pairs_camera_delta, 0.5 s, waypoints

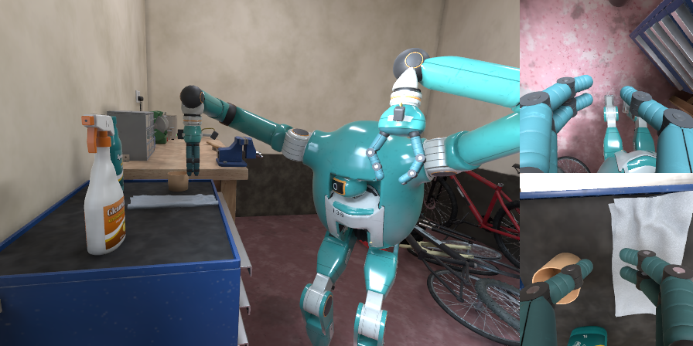R -223 -11 983, -5 97 23, 24 23 -94, 30, tips 0 -24 145, 12 22 146, -12 23 146. L 284 4 633, -16 99 2, -83 -15 54, 30, tips 0 24 145, 12 -23 147, -12 -23 147. Camera 289, 5 -98 -20

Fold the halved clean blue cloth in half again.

R: position x=-48 y=-2 z=-42 rotation rx=-2.0 ry=+31.7 rz=+7.1 grip=+2 thumb thumb_x=+0 thumb_y=-1 thumb_z=+0 index index_x=+0 index_y=+1 index_z=+0 middle middle_x=+0 middle_y=+1 middle_z=+0 | L: position x=+0 y=+0 z=+0 grip=-1 thumb thumb_x=+0 thumb_y=+0 thumb_z=+1 index index_x=+0 index_y=+0 index_z=+0 middle middle_x=+0 middle_y=+0 middle_z=+0
